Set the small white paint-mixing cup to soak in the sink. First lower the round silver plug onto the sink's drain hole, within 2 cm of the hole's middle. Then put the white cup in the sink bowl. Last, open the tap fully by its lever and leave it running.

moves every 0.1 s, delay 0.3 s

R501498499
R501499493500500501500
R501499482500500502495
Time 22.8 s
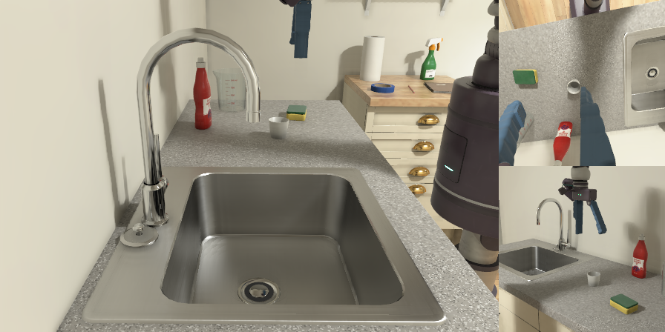C523 R535544543500600500500500400116e584436530

R500499469500500503500
R499500457500501505493
R499501448500501505500
R500501444500500506496
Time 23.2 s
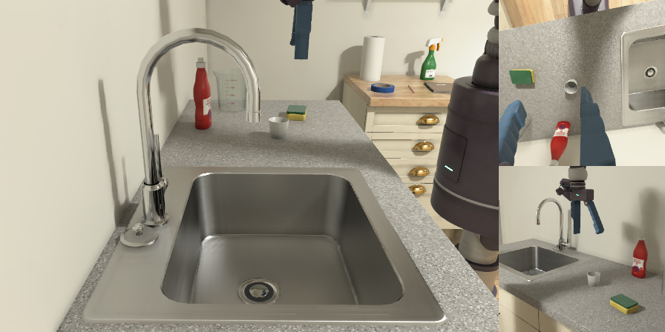C523 R534544538498600500500500400111e585435528

R499500444499500506500
R500501445499501506497
R497501444499501506500
R499502444499500506497
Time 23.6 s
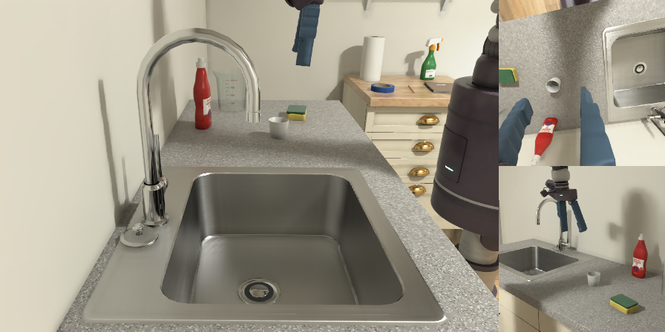C523 R534545516490600502499502400104e588432513

R497502444498500506500
R498501444498500506496
R498502445499500506500
R498502444499500506497
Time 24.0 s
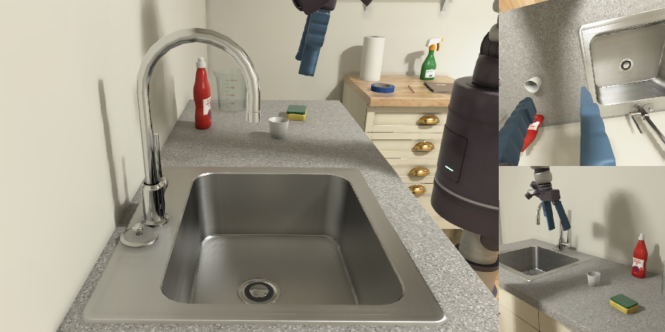C523 R533547493482598503498502400098e592431495

R499503445499500506500
R498503445498500506496
R497502445498500506500e512510456
R497502445499500507497e514512454
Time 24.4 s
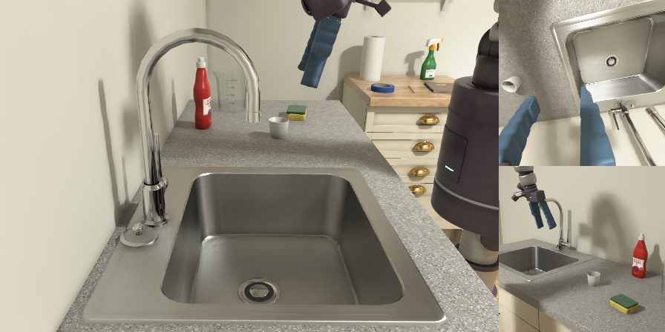C523 R531548469474596503497502400091e595433476

R498503446499500507500e514514457
R499504445499500506497
R498505445499500506500
R497504446498500506496
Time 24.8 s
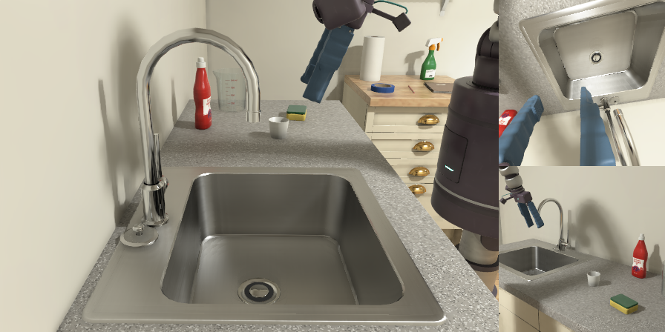C523 R530550445465593504496502400084e600437455

R496505448498500507500
R492507448498499507495
R484510449499499507500
R474511454498500508496
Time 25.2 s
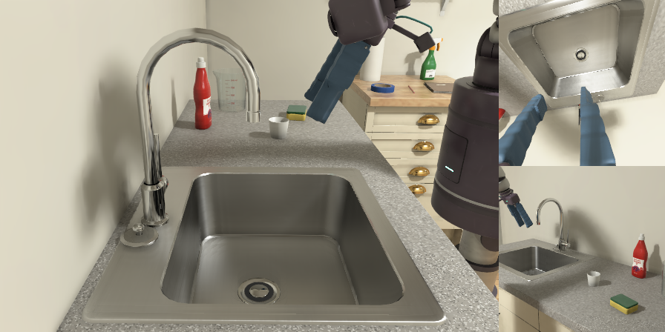C523 R528553422457590505494503400077e606445437

R467516461498500508500
R460518469498499509496
R455520479497498508500e461535501
R451519486496498507496e456529505
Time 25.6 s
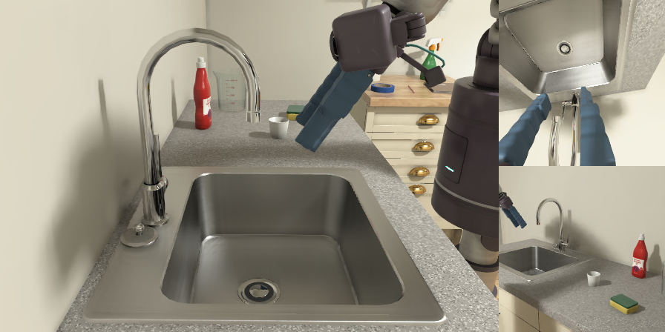C523 R520558401448585507492504400068e607459423

R449519493497498507500e455530506
R448519499498498507497e457534511
R449517502498498507500e459536513
R447515503497499507497e459537513
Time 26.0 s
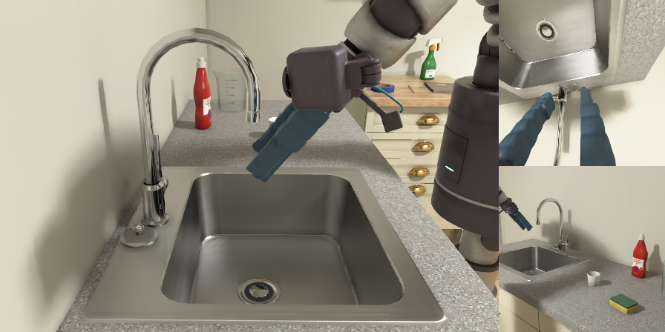C523 R500566393439579508491503400060e590475422

R447515504498499508500
R448515505498499508500
R451516505498499507500
R457518506499499507500
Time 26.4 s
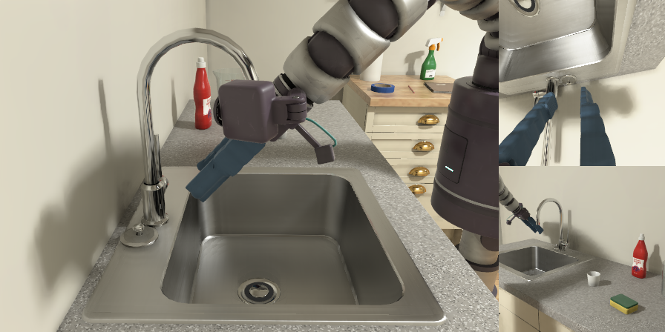C523 R477574393433574508490502400054e570491426

R467517507
R478513506499499505503
R488507506499499504503
R496501503500499502503
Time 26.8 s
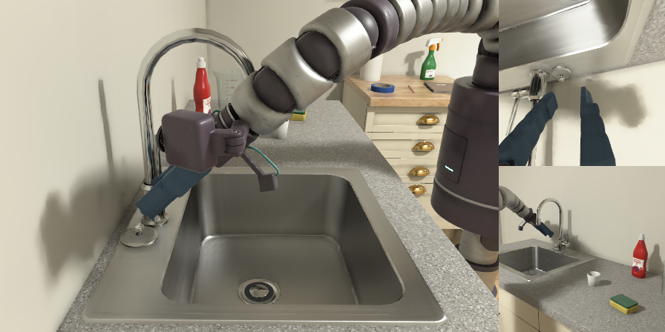C523 R457583395428569508490501400054e557510428

R499498503500500501503
R501498501499500501503
R501498502500500501503
R501498501500500500495
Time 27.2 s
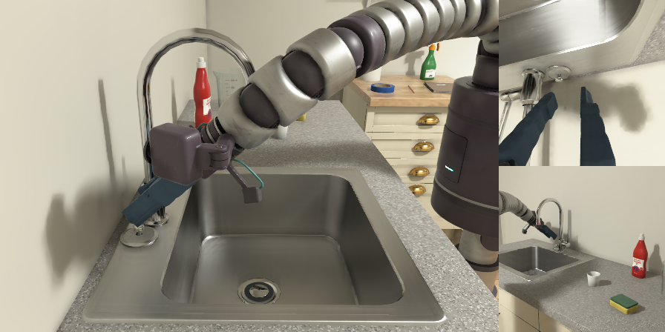C523 R453586396427568507491500400054e554517429

hold
hold
hold
hold
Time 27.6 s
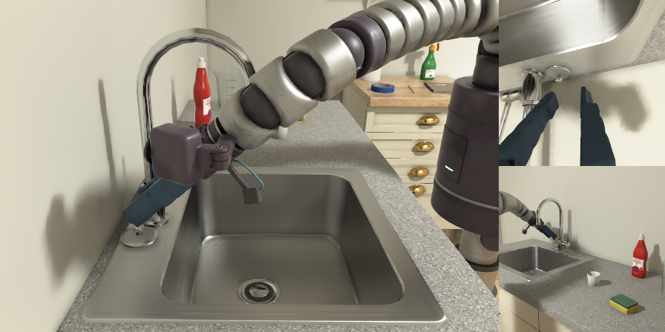C523 R453586396426567507491500400052e554517429

hold
R502496503
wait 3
R499505504
R496512508
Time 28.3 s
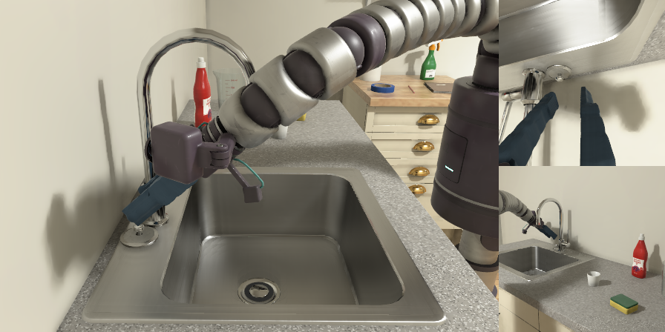C523 R453586397426567507491500400052e554516429

R493517510
R491517509
R491515506e494512499
R492510503e496510496
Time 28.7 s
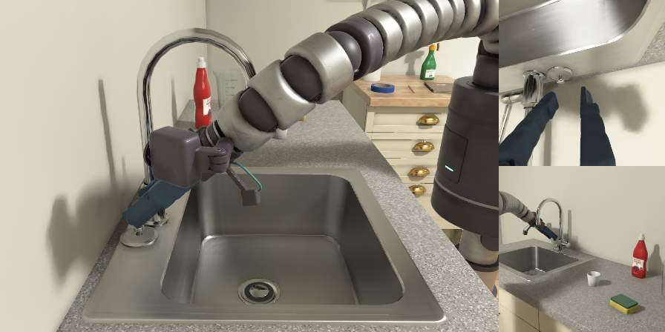C523 R452589398426567507491500400052e553519430

R494507503
R494506502e499514498
R497504501e499508495
R500503501e501503496
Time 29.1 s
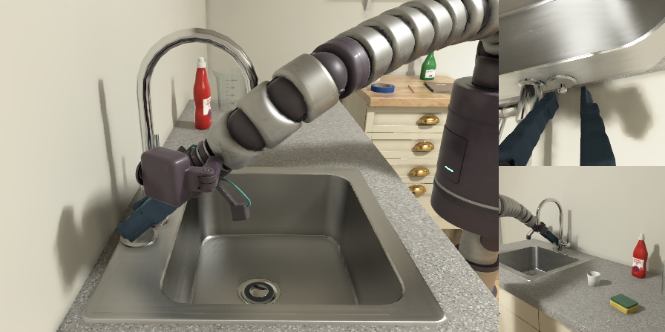C523 R448597400427568507491500400052e551525429

hold
R501496501
hold
R501498501500500500480
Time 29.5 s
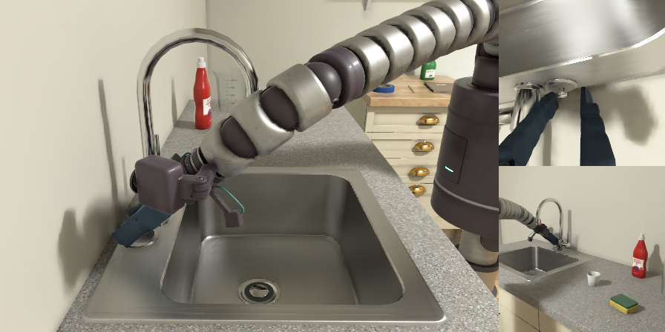C523 R446600401427568507491500400052e550528428

hold
hold
hold
R502498501500500501480
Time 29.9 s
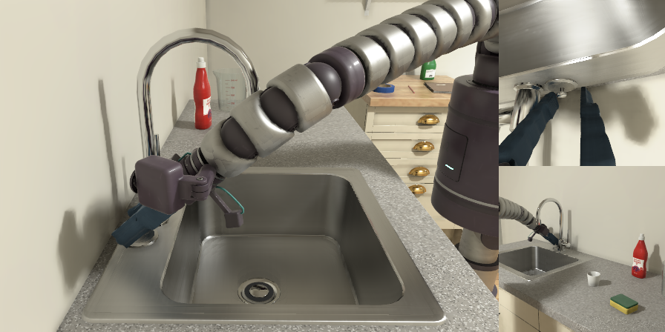C523 R446599401426567507491500400048e550528428

hold
hold
R501498502
hold
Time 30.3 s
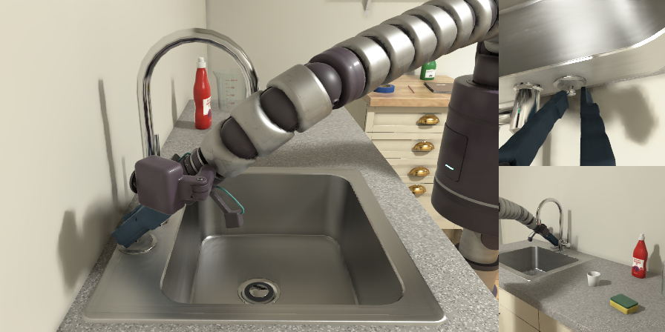C523 R446599401426567507491500400023e550528428

hold
R505488501500500500490
R511479501
R522476500500501498500
R531479499499503496500
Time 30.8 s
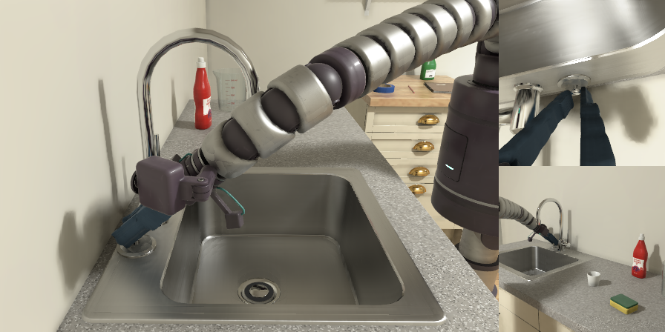C523 R446599401426567506491500400019e550528428

R541485496499505495500
R549493497500506494500
R554503503500507494500
R553509511500508494500
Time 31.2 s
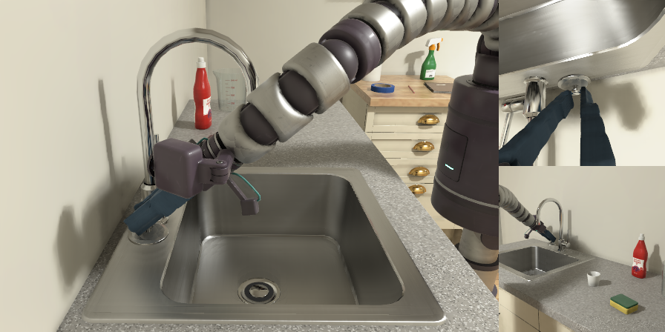C523 R454592400426567506491499400018e554512427

R548517520500507493500
R542521527500507493500
R538527532500507493500
R534527532500507494500
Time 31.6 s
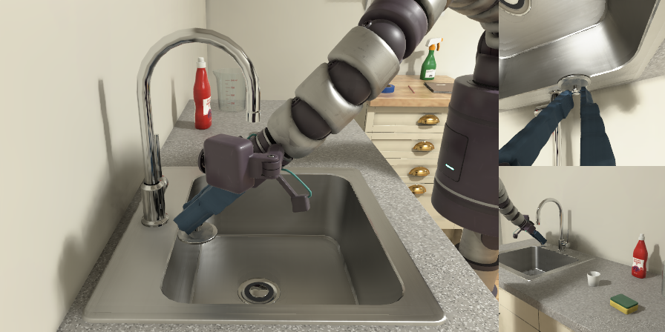C523 R475593401430571511483498402018e566500422

R531531531499507495500
R528536531500507495500
R521538524500505495500
R514537517499504496500
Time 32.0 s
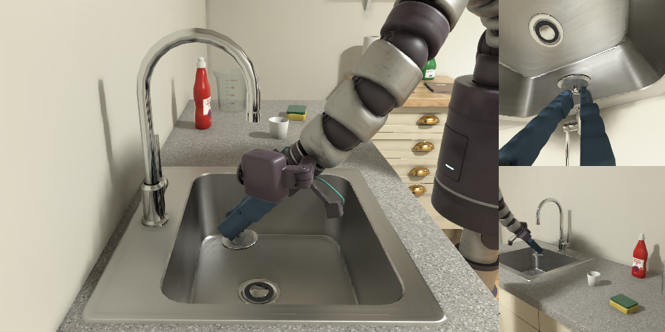C523 R491604414437576516474499403018e573499423

R507528509
R504519504
R503508502
hold
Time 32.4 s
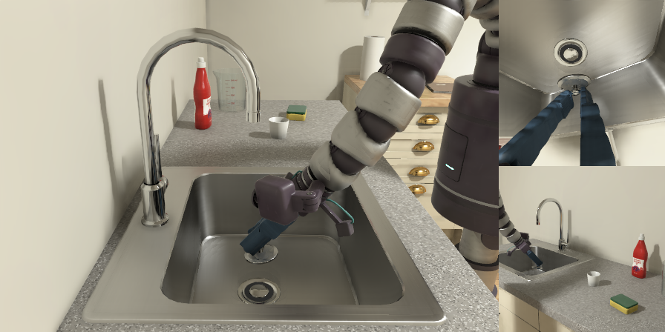C523 R500621425443579521466500406018e573509425

R501497502
hold
hold
hold
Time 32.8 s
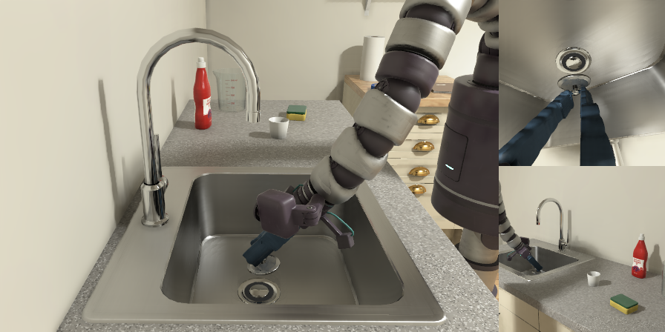C523 R501627425443580520466500406018e572513427

R500498500
hold
hold
hold
R500506501
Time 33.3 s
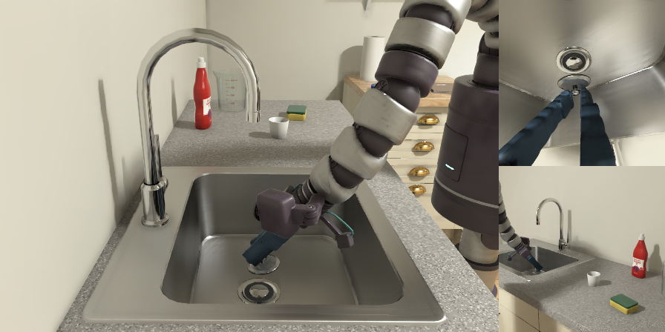C523 R501627425443580520466500406018e572514427

R499515501
R498522501
R498524501499500500500
R498518500
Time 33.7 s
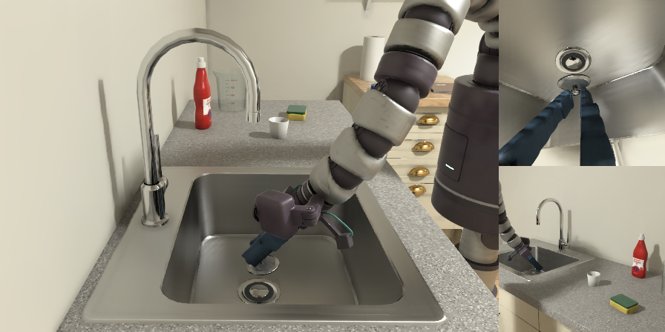C523 R501628425443580521466500406018e571515427

R500515502
R501509501
R502507500
R504506499
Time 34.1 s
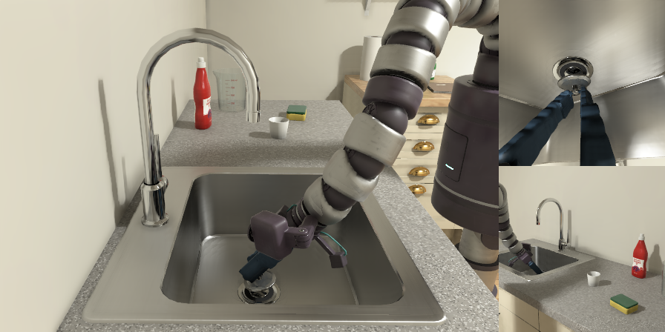C523 R499638425444580521465501406018e567525431

R504505499
R503502500
hold
hold
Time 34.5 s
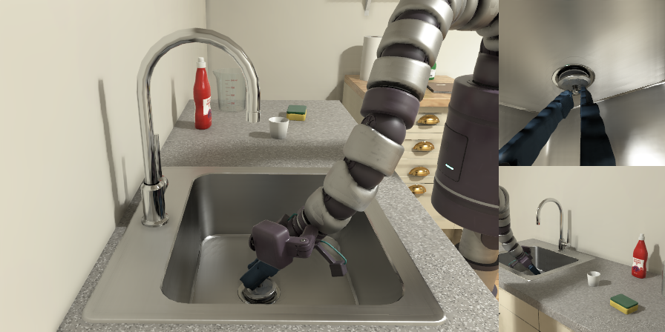C523 R500642425444580521466500406018e567529432

R501500501
R501502501500500500515
hold
hold
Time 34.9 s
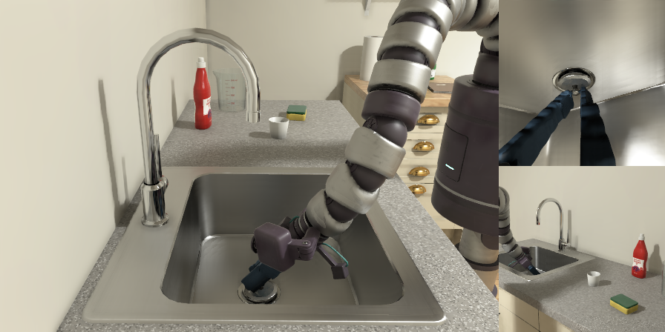C523 R500643425443580521466500406018e567530432

hold
R500496501500500500505
R500488500
R502477500500500500506
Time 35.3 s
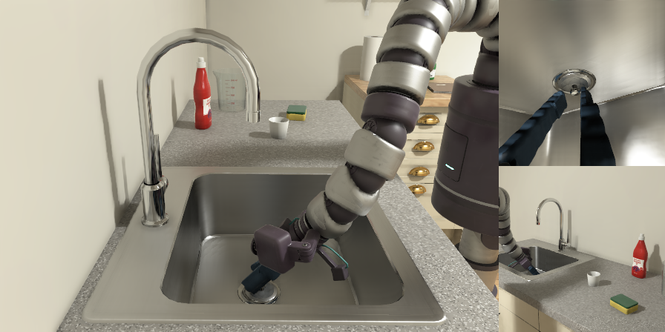C523 R500644425444580521466500406033e567531432

R507467505500499499500
R512460511500499498503
R518457517500500497500
R521458522500500496504
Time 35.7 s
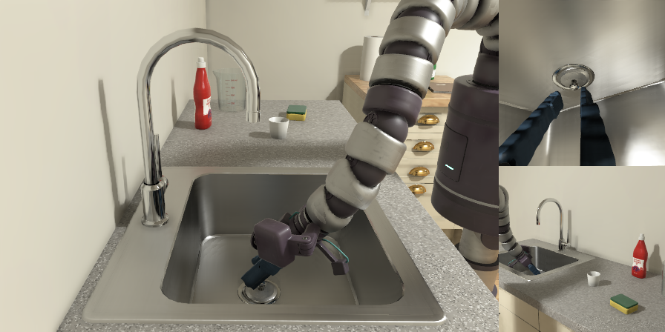C523 R501639425444580520466500406044e568526431

R523457524500500495500
R523455524500500495504
R523456524501500494500
R523457525501500494504
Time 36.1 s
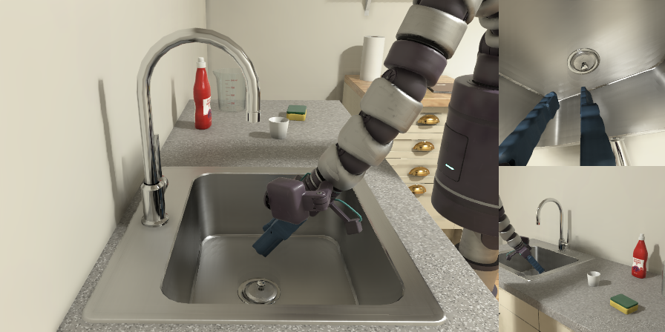C523 R507622432445582517469499405051e578506427

R522460529501500494500
R521462532501499494504
R518466536501499494500
R516467540501499494504
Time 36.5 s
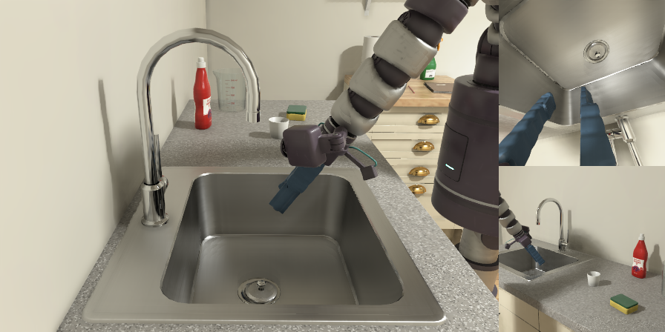C523 R516603443449585515471499404059e586486429

R514470541500499494500
R513472544500499494503
R509474545500499495500
R507477548500499495504e488470573
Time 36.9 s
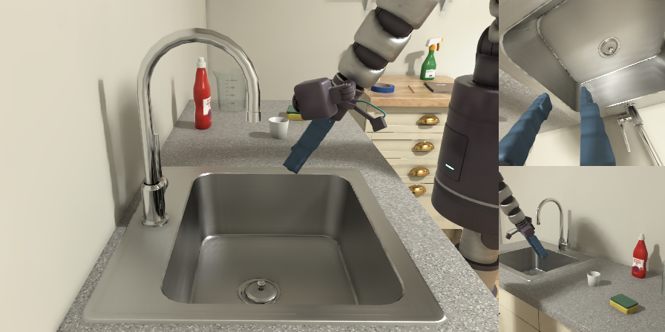C523 R523588458454588512473500404067e587467442

R505481550500499495500e488476580
R502483552500499495504e492482583
R502485553500499495500e498489585
R502486553500499496504
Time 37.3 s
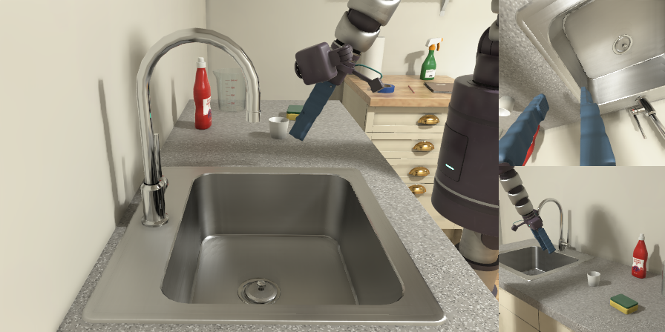C523 R527577477459591510476500403074e585452468

R501486554500499496500
R501488555500499496504
R500493555500499496500
R500498554500499496503
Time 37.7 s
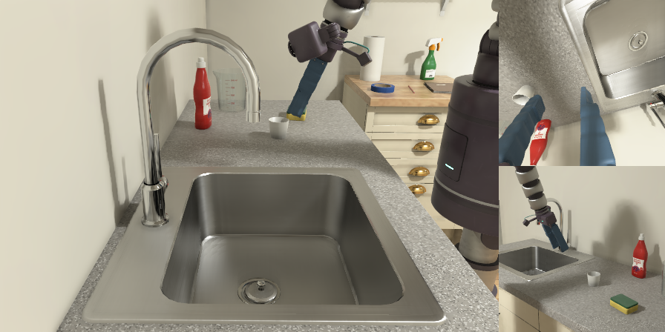C523 R527570499464593508478500402082e584446504

R497506550501499496500
R495513547501499496500
R494521539501499497500
R494525532502499498500
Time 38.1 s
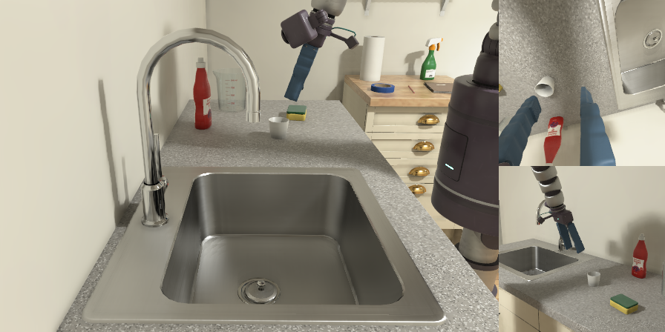C523 R527567522470595504481498402089e591452534

R495523520
R496518509503500501505e490513501
R499508503502501501500e494506499
R501502500501501500497e497501498
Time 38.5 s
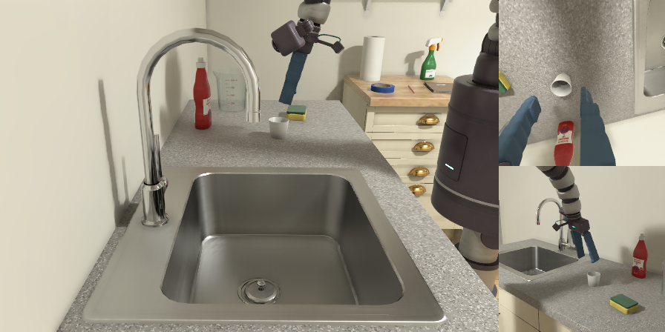C523 R524576540475597502483498401090e589463546

R501499500501500500500
R501499499
R501499499500500500507
R501499499500500500500
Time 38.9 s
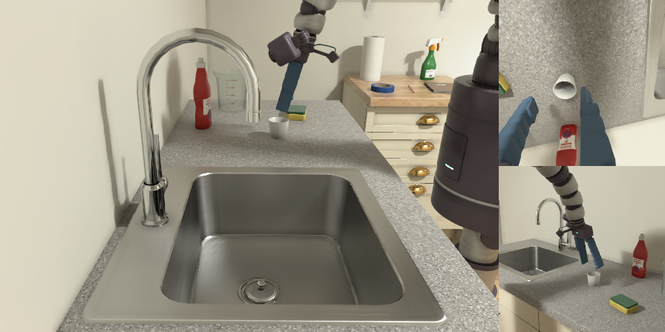C523 R523581542475597504482499402095e587466547

hold
hold
hold
hold
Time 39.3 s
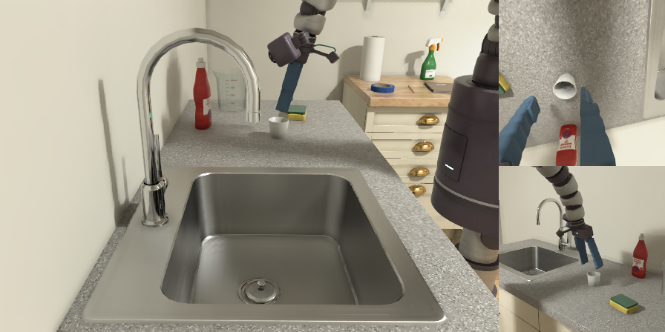C523 R523582542475597504483500402092e587466547

hold
R502499498
hold
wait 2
R498508500500500500503
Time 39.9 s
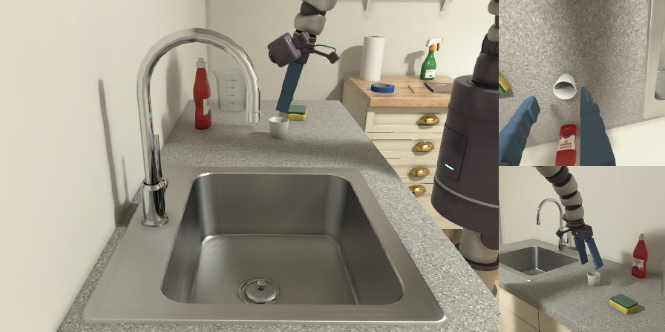C523 R523582542475597504483500402092e586466546

R495518501500500500494
R493526502
R492528504501500501488
R493524506
